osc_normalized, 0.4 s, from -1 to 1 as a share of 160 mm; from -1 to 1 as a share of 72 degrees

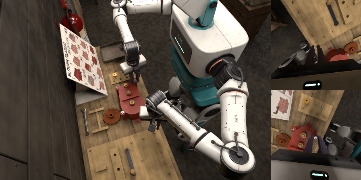R 354 -61 919, 1 0 -100, -98 -22 -1, 21. L 338 242 949, 0 0 -100, 94 -35 0, 12. Base. Camera 459 559 1824, -8 -52 -85, -96 27 -7

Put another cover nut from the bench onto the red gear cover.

[-0.001, 0.001, -0.001, -0.001, 0.006, 0.709, 0.67, 0.000, 0.000, 0.000, 0.000, 0.000, 0.000, 1.00, 0.000, 0.000, 0.000]
